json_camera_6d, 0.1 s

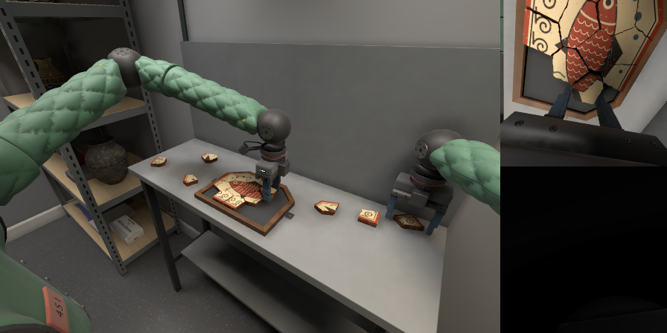R 413 143 619, 2 86 51, 76 32 -57, 83. L 64 77 710, 2 86 51, 53 -44 72, 46. Base. Camera 1286, -2 -86 -51
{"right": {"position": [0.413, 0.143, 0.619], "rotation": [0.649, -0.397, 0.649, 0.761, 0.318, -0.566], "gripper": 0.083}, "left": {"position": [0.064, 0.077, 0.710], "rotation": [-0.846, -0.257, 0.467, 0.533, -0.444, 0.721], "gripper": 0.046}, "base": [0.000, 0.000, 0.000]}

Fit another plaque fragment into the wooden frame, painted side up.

{"right": {"position": [0.413, 0.143, 0.619], "rotation": [0.649, -0.398, 0.648, 0.761, 0.317, -0.566], "gripper": 0.083}, "left": {"position": [0.063, 0.081, 0.712], "rotation": [-0.846, -0.257, 0.467, 0.533, -0.445, 0.720], "gripper": 0.036}, "base": [0.000, 0.000, 0.000]}
